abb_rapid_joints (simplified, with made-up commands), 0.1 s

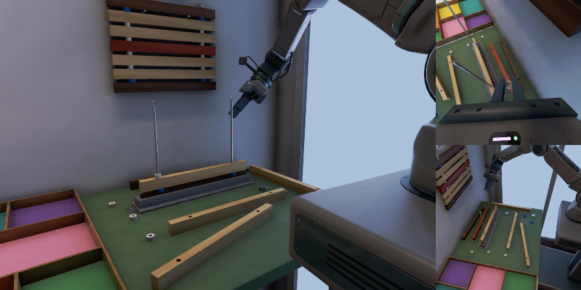R joints 10 50 -8 74 54 68 63, 707 -13 217, 18 64 -74, 96 -27 1, 15. Torso joints 580. Base. Camera -103 461 315, 87 -45 -21, -46 -89 -1
MoveAbsJ [9.6,50.0,-8.5,74.1,53.8,67.8,63.4], v10, fine, tool0;
g_MoveTo 15.4;
Set_torso [580.1];
Set_base [0.0,0.0,0.0];

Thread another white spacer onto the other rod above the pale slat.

MoveAbsJ [8.4,43.7,-8.3,79.2,52.0,70.0,63.5], v300, fine, tool0;
g_MoveTo 12.0;
